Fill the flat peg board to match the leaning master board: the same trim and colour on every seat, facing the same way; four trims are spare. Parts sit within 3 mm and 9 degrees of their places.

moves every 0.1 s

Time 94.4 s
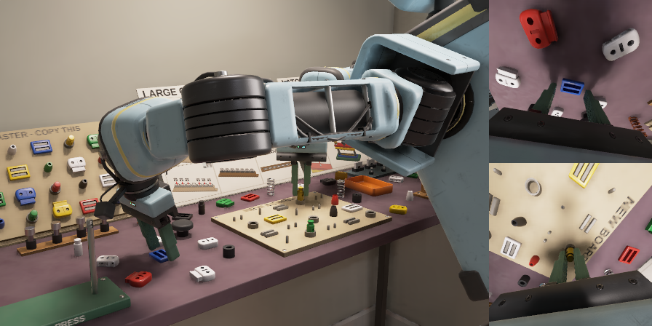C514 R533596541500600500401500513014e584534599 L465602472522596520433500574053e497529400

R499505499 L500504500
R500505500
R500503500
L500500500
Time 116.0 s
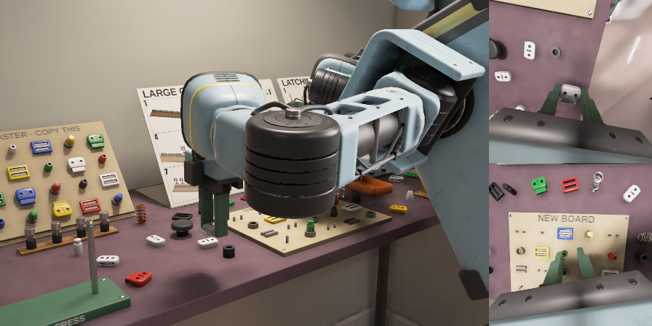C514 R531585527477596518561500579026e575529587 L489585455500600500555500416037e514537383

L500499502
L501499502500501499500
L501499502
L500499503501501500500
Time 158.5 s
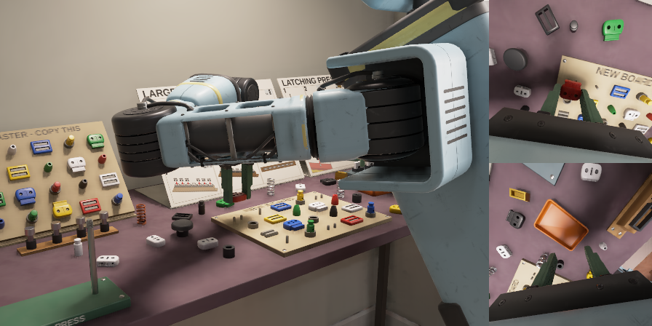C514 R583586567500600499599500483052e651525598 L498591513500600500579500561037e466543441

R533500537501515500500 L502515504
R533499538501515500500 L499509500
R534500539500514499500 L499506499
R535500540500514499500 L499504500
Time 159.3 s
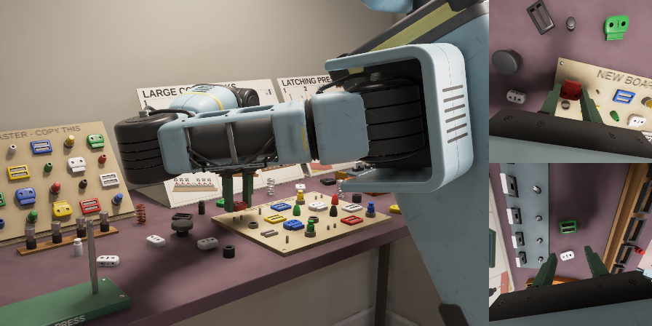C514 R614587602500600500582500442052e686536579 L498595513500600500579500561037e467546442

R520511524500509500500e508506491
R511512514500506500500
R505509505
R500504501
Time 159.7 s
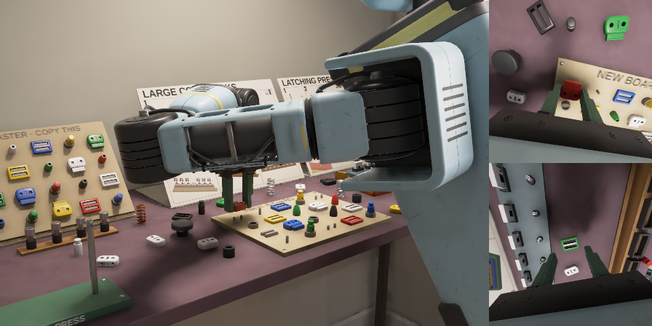C514 R618591607500600499577500437052e689537576 L498595513500600500579500561037e467546442

hold
hold
hold
R500514500 L500504500
R501527501 L500509501
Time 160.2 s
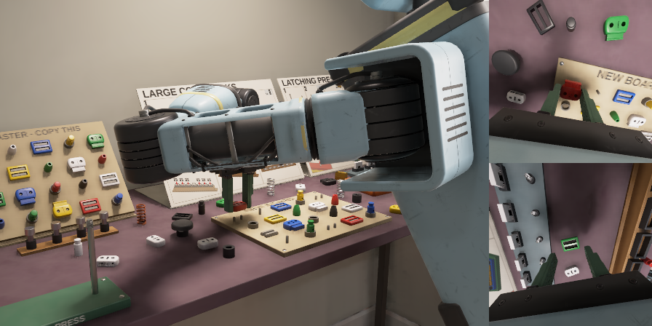C514 R618593607500600500577500437052e689537576 L498596513500600500579500561037e467546442

R501526500 L500510501
R500519500 L500507501500501500500
R500512500 L500506500
R500508500 L500506500
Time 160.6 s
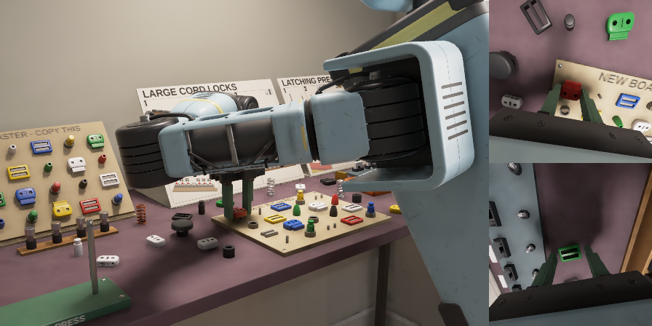C514 R618603607500600499577500437052e688537577 L498599513500600500580500560037e467548443

R499504500 L500506500
R499502500 L500505500
hold
hold
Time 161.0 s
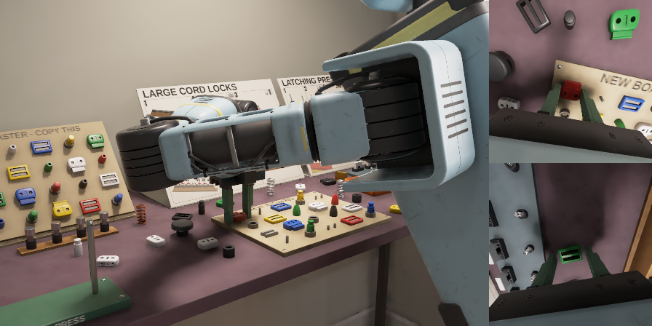C514 R618604607500600500577500437052e688537577 L498601513500600500580500560037e467549442

hold
R500500500500500500479 L499500500500500500514
L499500500500500500510
hold
hold
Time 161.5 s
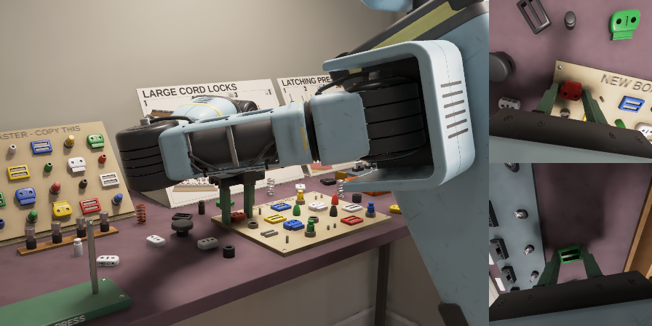C514 R618604607500600500577500437039e688537577 L497601513500600500580500560047e467549442

hold
R500500500500500500491
R501494500 L500496500
R501485500 L500488499
R500475499 L501479499
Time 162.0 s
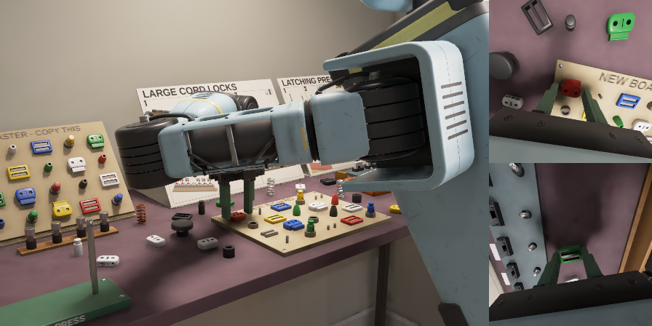C514 R618601607500600500577500437039e688537576 L497599513500600500580500560047e467548442

R499465497e501503499 L504472501e498484503
R495465494 L508472504e500483509
R491473491 L513479506
R491484492 L512488506
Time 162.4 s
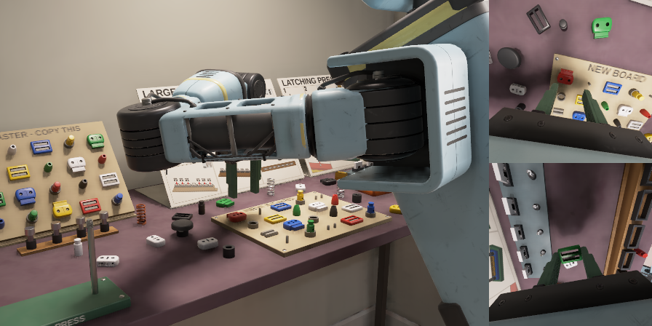C514 R615586604500600500577500437039e688537577 L502587515500600500580500560047e467542446

R495493496 L506495503
hold
hold
hold
R494501494500496500500 L497493503
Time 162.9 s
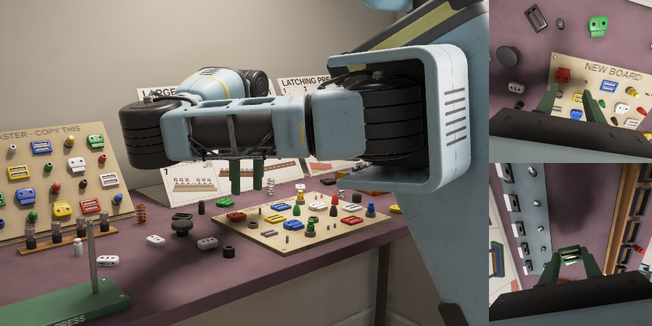C514 R614585603500600500578500437039e687536578 L502586515500600500580500560047e468542447

R486502486500492500500 L495484507
R477501477500490500500 L492475512
R471500470500488500500 L490468517e503479512
R466500464500487500500 L489463520e505467515
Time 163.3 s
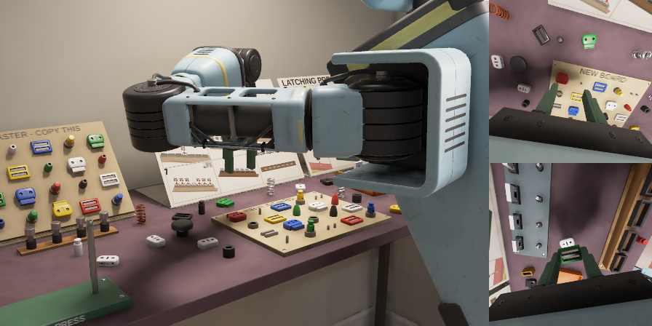C514 R604585592500600500587500451039e682534583 L498574521500600500580500560047e468535451

R463501459499487500500 L488460522e507467516
R462502459499487501500 L488458523e509464514
R462502461499487501500 L489458523
R463501462499487501500 L489460522e514469517
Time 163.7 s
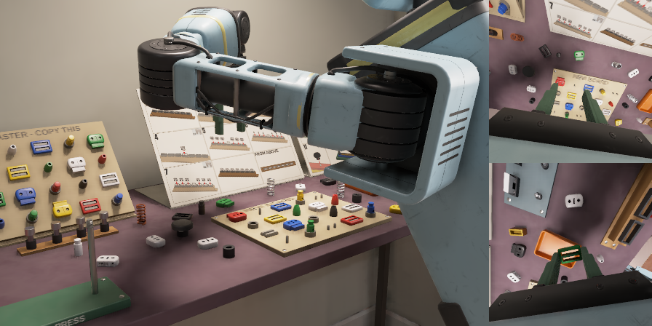C514 R587586574500600500595500470039e664528594 L493556531500600500580500560047e472520458

R464500461499487500500e444485520 L490466519e514468512
R464499461500487500500e440483516 L492472515e513472510
R463499462500487501500e438484511 L494479511
R462501462499487501500 L497490506
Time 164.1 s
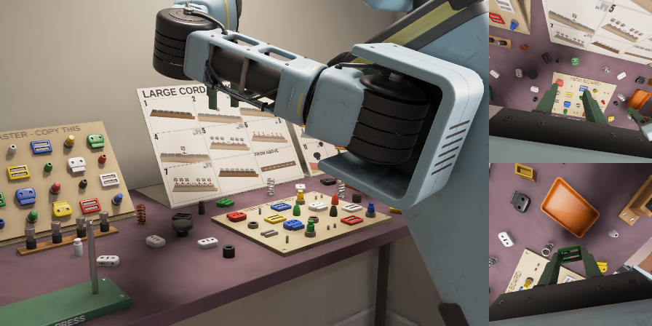C514 R574586559500600500599500487039e638522601 L490545537500600500580500560047e478509463

R462501461499487500500
R462500459499487500500 L499500500
R462499459499487501500e436492488
R464500461499487501500
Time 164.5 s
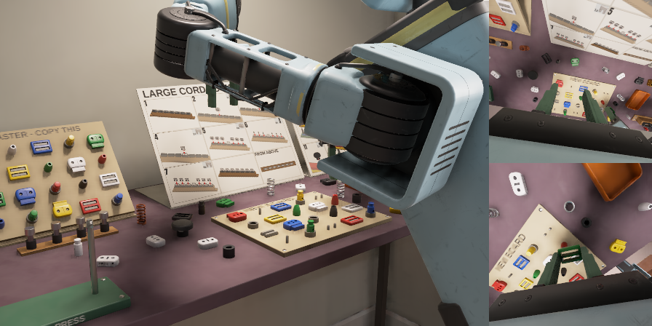C514 R555586539501600499600499509039e608519598 L489544538500600500580500560047e478509464

R465501462500487501500
R464500461500487500500
R464499461499487500500
R462498461499487501500e453498468
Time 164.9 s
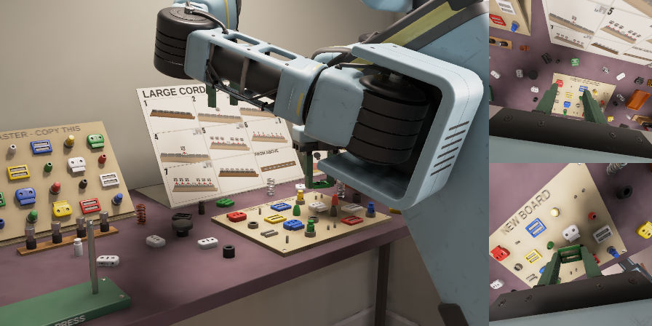C514 R541586523501600499596499527039e584519587 L490544538500600500580500560047e478509464

R461499461500487501500
R462500460500487500500
R463501459499487501500
R463502460499487501500
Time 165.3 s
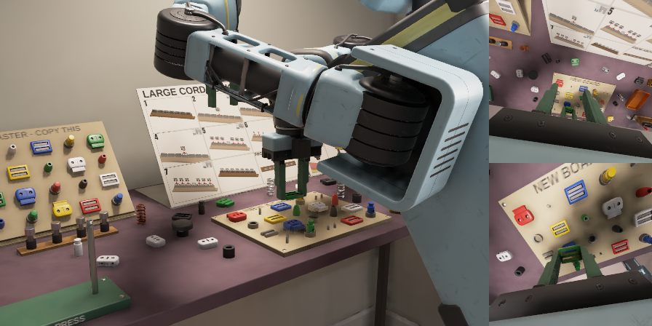C514 R523586503501600498588500548039e565520570 L490544538500600500580500560047e478509464

R465504463500487501500e471506461
R474512472500489501500e479508469
R484520483500491501500e487511480
R494519493
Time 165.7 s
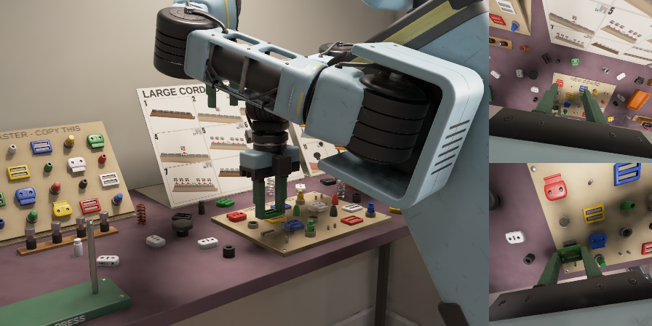C514 R513591492501600499580500560039e555524556 L489544537500600500580500560047e478509464

R499513499
R500508500500500500500
R500504500
hold
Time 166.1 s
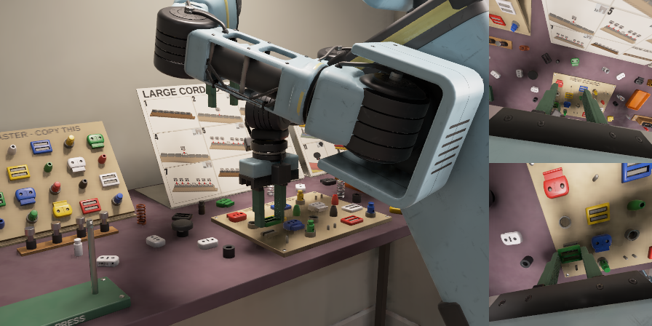C514 R513595491501600498579500561039e554526556 L490544538500600500580500560047e478508464

hold
hold
R501506502
R502512503
R502512503
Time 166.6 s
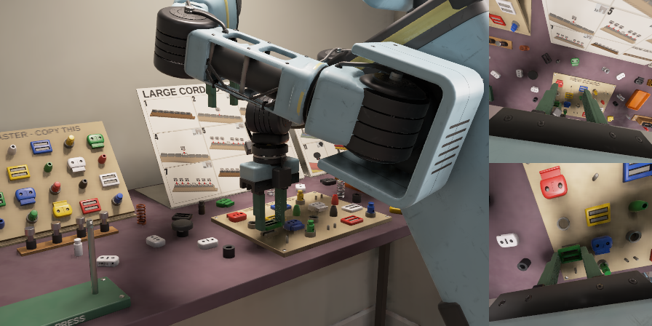C514 R513597492501600499579500561039e554528556 L490544538500600500580500560047e478508464

R500508502
R499505501
R499504500
R500504500
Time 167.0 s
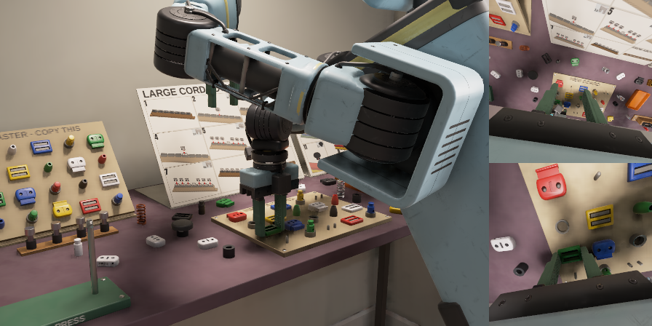C514 R513600492501600498579500561039e554529556 L490544538500600500580500560047e478508464

R500504501
hold
hold
R500501501500500500515
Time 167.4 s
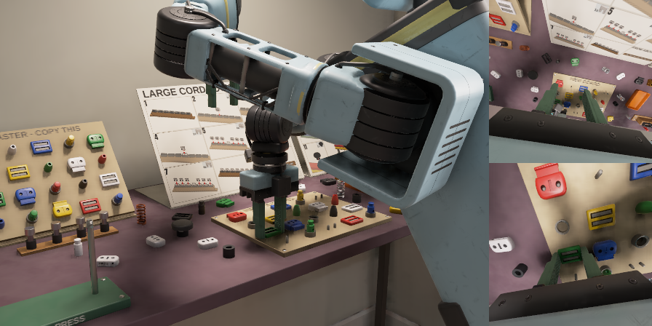C514 R513601492501600498579500561039e554530556 L490544538500600500580500560047e478508464

R500501501500500500510
hold
hold
R500499500
R500490501
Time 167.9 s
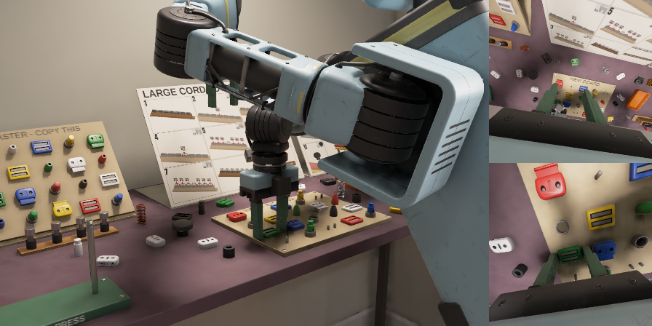C514 R513601493501600498579500561049e555530556 L490544538500600500580500560047e478508464

R500479502
R503469509
R508464518e512478517
R513470531e520478527
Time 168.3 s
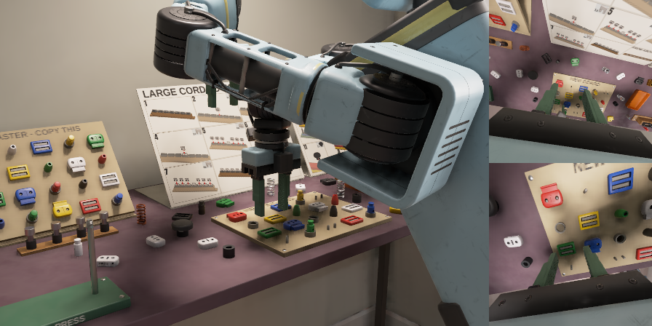C514 R514591496501600498579500561049e558523561 L489544538500600500580500560047e478509464

R517480541501500500500
R519486546
R520490545
R517492537501500500500
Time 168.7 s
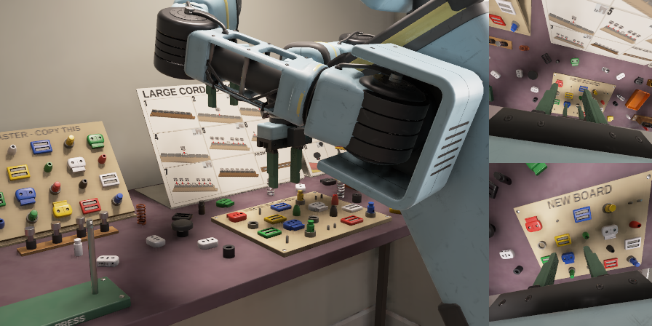C514 R523582516500600499579500561049e571518577 L490544538500600500580500560047e478509464

R512494526
R506497513
hold
hold
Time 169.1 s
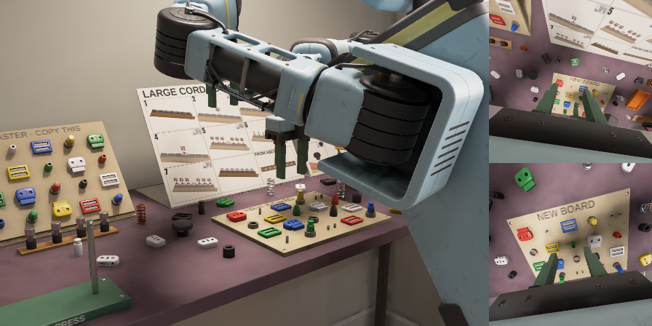C514 R526580523500600500579500561049e576518581 L490544538500600500580500560047e478509464

hold
B501496496
B502490490
B503483484
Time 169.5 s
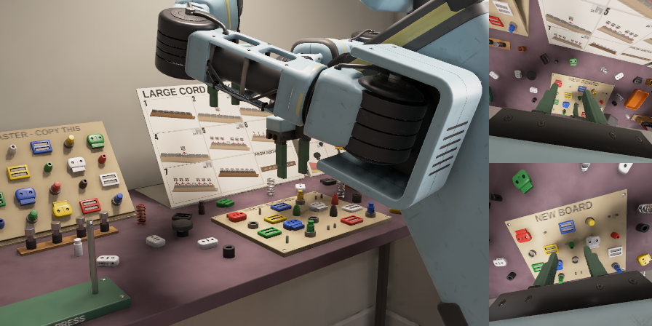C514 R527580525501600500580499560049e579518583 L491544540500600500581500559047e479509467

B504476478
B504471474
B505469471
L501500500 B505468469
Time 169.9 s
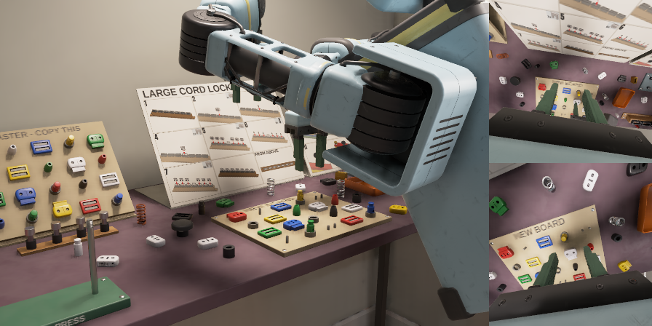C514 R540580542500600500585500553049e595518595 L505544559500600500585500553047e487509487

B505468469
B505469471
B504473474
R500500500 B503478479
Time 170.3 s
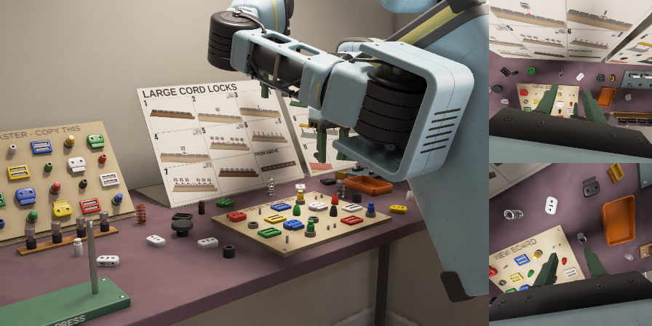C514 R555580559500600500589500546049e615518607 L522544579500600500589500545047e497509509

B502484485
B502491491
hold
hold
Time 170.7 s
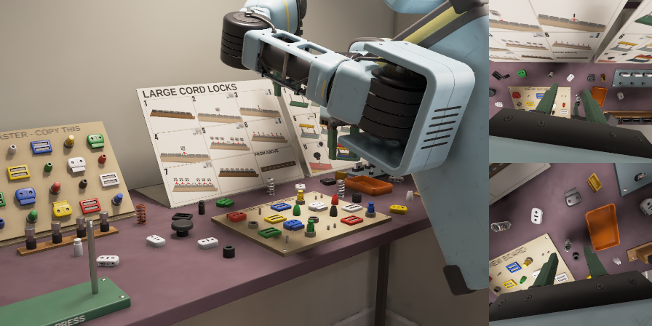C514 R561580564500600500590500543049e622518610 L528544586500600500591500542047e501509516

hold
hold
hold
hold
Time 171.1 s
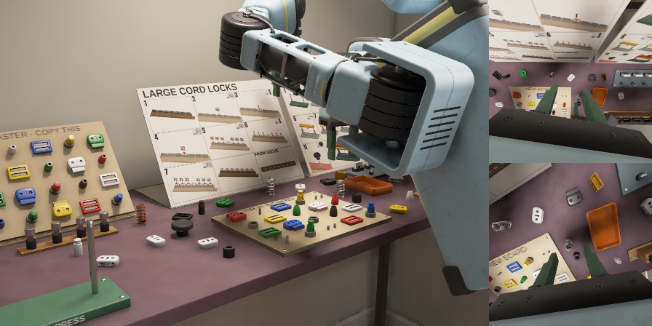C514 R560580564500600500590500543049e621518610 L528544585500600500591500542047e501509516

hold
R500491500
R501483503500500500481
R508478514501500501500
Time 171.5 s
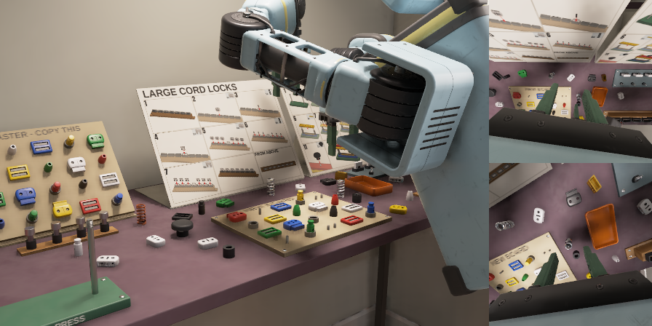C514 R560578564500600500590500543048e622516610 L528544585500600500591500542047e501509516

R516478526502499501500 L501501500
R524484534503498501500 L502501499500501500500
R528493539504498502500e542497513 L503501498
R531499542505498502500e547499512 L504501498500502500500
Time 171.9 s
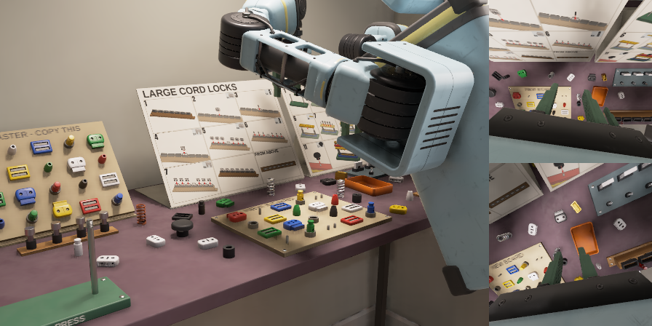C514 R570570579498600504589500545030e637513615 L528545585500600500591500541047e501509515

R533500543506498502500e550501510 L505502499500502500500
R534500543506497503500e552504507 L506503498500502500500
R533500543505497503500 L507504497500503500483
R530499543505498502500 L509506496500504500500
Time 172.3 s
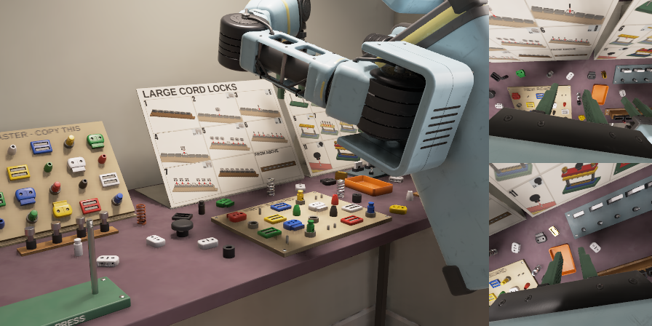C514 R584570598493599512587501548030e660515619 L531546584500600500593500538041e501510515

R528497543506498502500 L512508495500505500500
R529497542506498503500 L516511492500506500500
R530498543505498503500e544507492 L519513490500507500500
R531499543505498503500e540508490 L523514488500507500500
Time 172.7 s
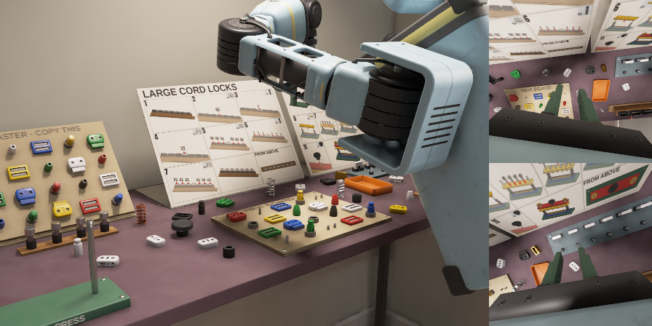C514 R595569614488598519586500551030e680519617 L537550581500600500595500531030e500512515

R531500543505498502500e539510489 L526514486499508500500
R532502543505498503500e538509486 L530515485499509500500
R531502543506498503500 L533517484500510499500
R530500543506498503500 L535518484500511499500
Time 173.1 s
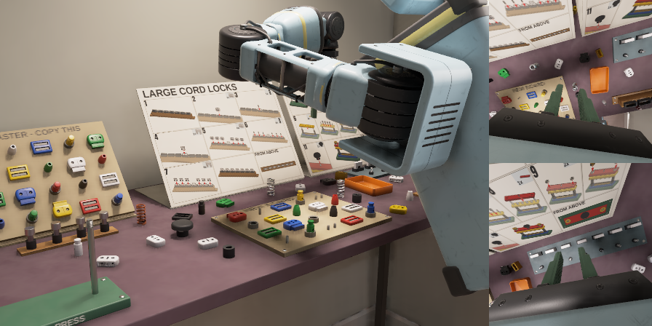C514 R611569636483595526584500554030e697523612 L551558574500600500599500516030e501515517

R528500542505497503500 L536519485500511500500e509504510
R529501542505498503500 L539522484500511500500
R530499541505498503500 L542522482500512500500
R529498543505498503500 L543524481499513500500
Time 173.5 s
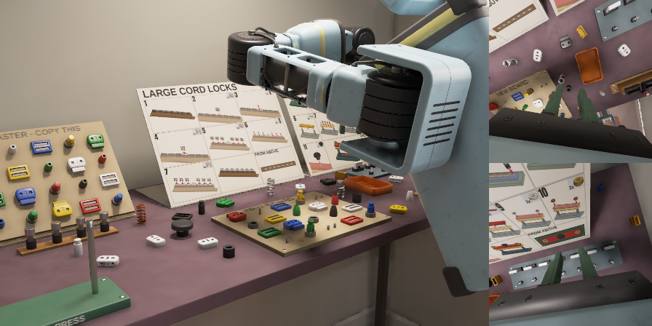C514 R623569655477592532582500557030e706528606 L568567567499600501600501498030e505518523

R527499545505498504500e511502492 L543525480499513500500
R524499547506498504500e505500496 L543526482500513499500
R521500548505498503500 L544526483500513499500
R513500549503498502500 L543528483500513500500
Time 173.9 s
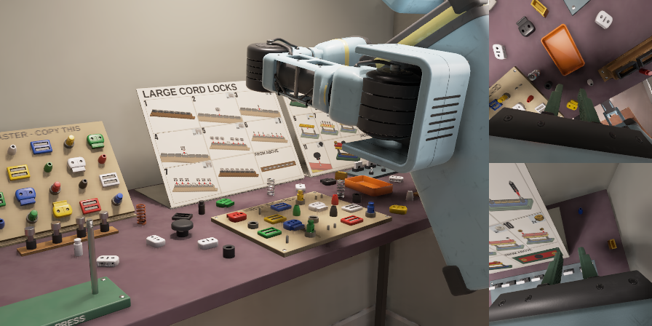C514 R634569676471588538580501560030e708528605 L588578559500600500598500478030e516524531

R505498549502499501500 L540527485500513500500
R492498548 L529526488500510499500
R481500546 L517523492500507499500
R474509542e450496523 L507515497500504500500
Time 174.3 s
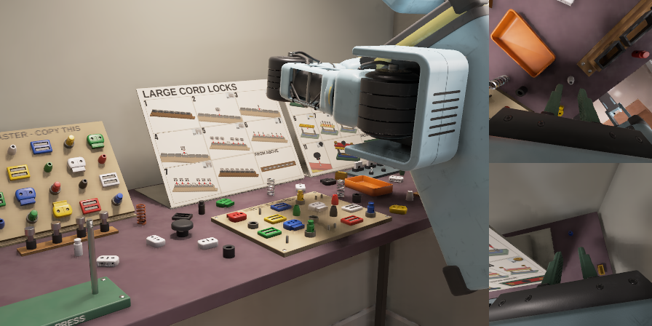C514 R632568697470587539579500561030e694527613 L601590554500600500593500463030e526530537

R472521537 L501508500
R477533526 Le500499500
R484542514
R491539507
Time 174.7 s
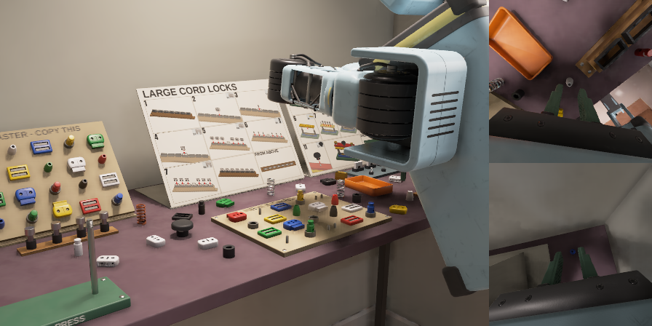C514 R623582709470587539579500561030e676531619 L601592554500600500593500462030e526530538

R495531502
R497518500 L500500500
R498508500
hold
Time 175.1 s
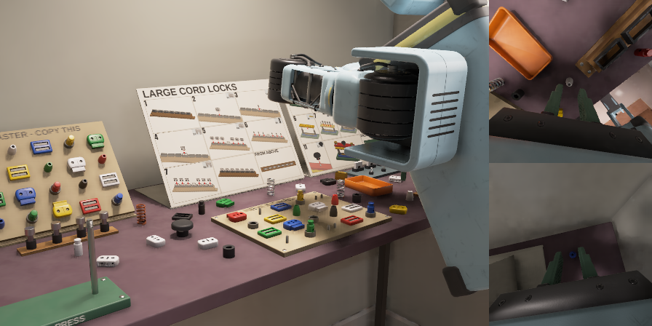C514 R622590710470587539579500561030e674536620 L601592554500600500593500462030e526530538

hold
hold
R498511502 L499512501
R497522503 L499524501
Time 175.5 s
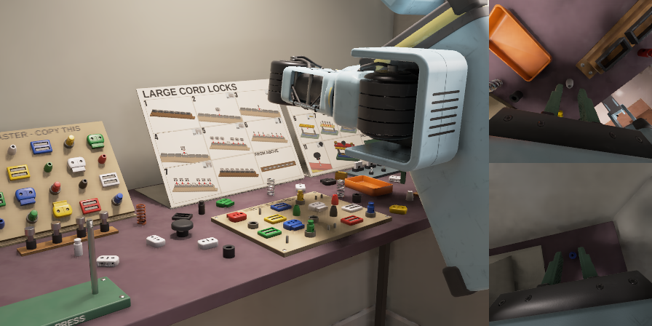C514 R621594710470587539579500561030e673537620 L601595554499600500593501462030e526532538

R498523503 L498523501
R500516502 L498517501
R500510500 L498512501
R500508499 L499508501
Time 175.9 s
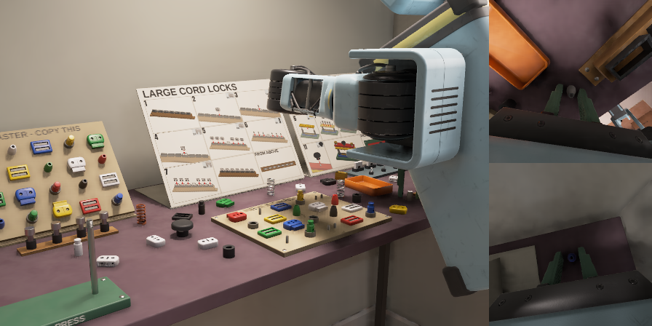C514 R621601711470587539579500561030e670541620 L600602555500600500593500462030e526536537

L500504501
R499502500 L500502500
hold
hold
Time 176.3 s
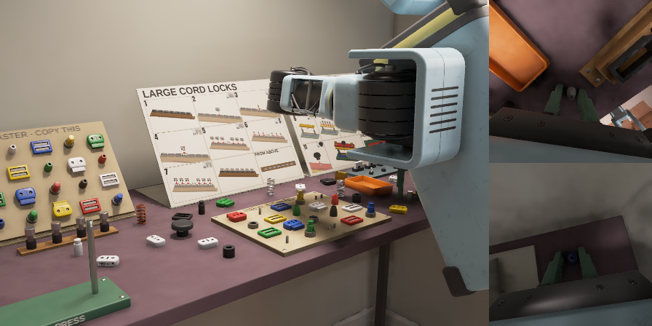C514 R620602710470587539579500561030e669541620 L600603555500600500593500462030e526537537

R501500500500500500479 L500500500500500500480
hold
hold
hold
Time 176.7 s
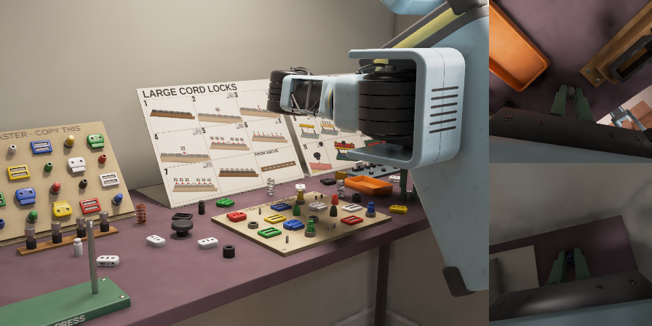C514 R621602710470587539579500561015e670541620 L600603555500600500593500462016e526537537

R500499500 L500498500
R499491500 L500490500500500500493
R499482500e503488499 L500481501
R500471500 L498471500
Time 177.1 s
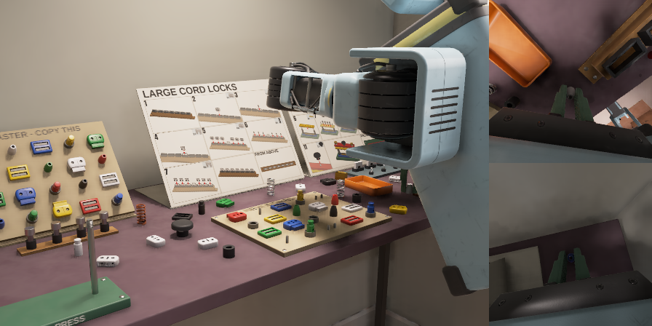C514 R620596710470587539579500561015e670539620 L600597555500600500593500462016e526535537

R500465500 L495465499
R500471500 L490470496
R499480501 L485479494e484486492
R499490501 L489490496e491491495
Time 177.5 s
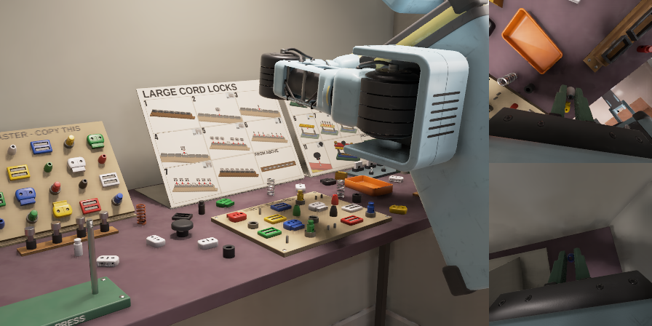C514 R620585711470587539579500561015e671534620 L595586553500600500593500462016e521528535

hold
hold
hold
R501491499 L491500497
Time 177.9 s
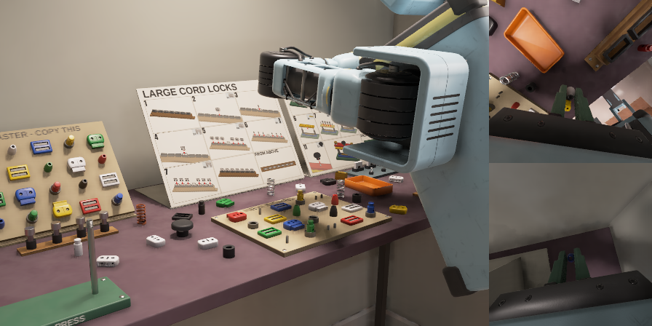C514 R620584711470587539579500561015e671533620 L595586553499600500593501462016e521527535

R503482497 L480500494
R513480490e524488494 L468499489
R525485481e542489488 L459499485
R533490473e552494483 L454499483
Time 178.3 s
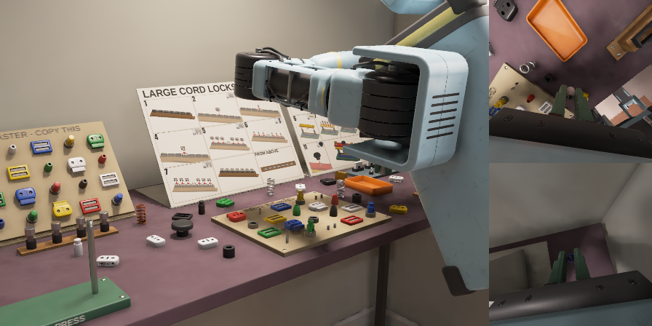C514 R628576705470587540579500561015e682529618 L580585547500600501593500462016e508527526

R533495466e553499480 L452500482
R521499459e548500478 L450500482
R506501454 L449498483
R489499454 L449498484
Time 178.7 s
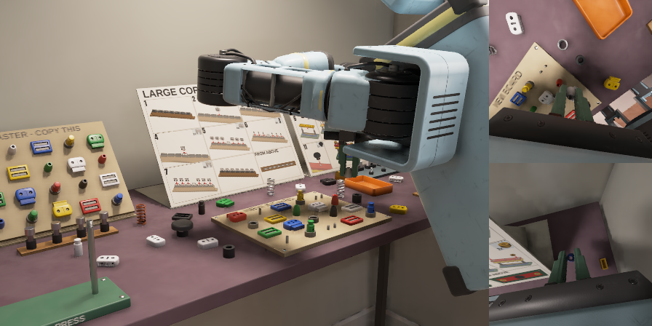C514 R636576689470587540579500561015e703529609 L560585540500600501593500462016e490527507

R477500455 L449499484
R471501456 L448500483
R471502456 L447501481e479501441
R472501460 L447501482e483500439
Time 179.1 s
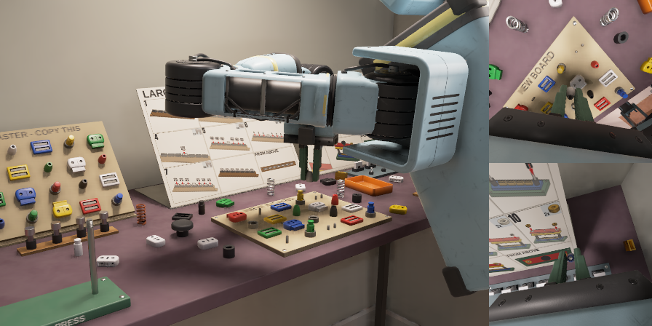C514 R623576667470587539579500561015e707530606 L534585531500600500593500462016e479528482

R473501465 L448499483e489501442
R477503473 L450502483e494504447
R483506481 L453507483e498507453
R491503491 L463513488e500507465
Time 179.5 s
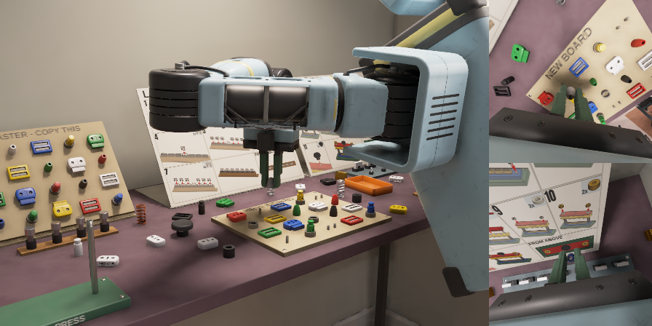C514 R615577657470587539579500561015e704530608 L515586524500600500593500462016e476530458

R497501497 L474519493e501507479
L487519497
L497513499
L501507500
